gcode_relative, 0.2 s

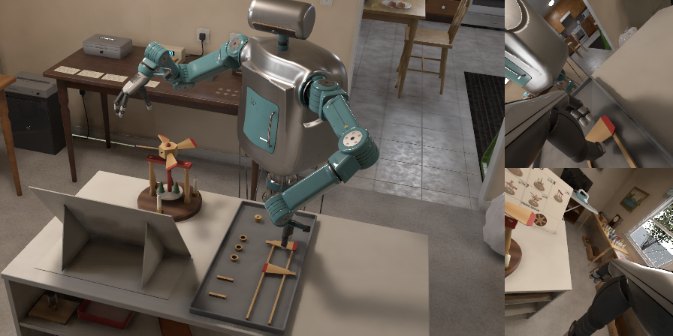R 484 -295 230, 0 0 -100, 100 0 0, 96, tips 15 -12 123, 21 106 124, 4 106 125. L 292 406 35, -1 -1 -100, 74 67 -1, 43, tips 15 -18 124, 21 -76 126, 4 -76 126. Base. Camera 1205 1465 1157, -50 -69 -53, -83 56 6

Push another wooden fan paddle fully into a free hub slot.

T2 G91 G1 X-0.7 Y-0.4 Z-9.4 A0.0 B0.0 C0.0 S42.8
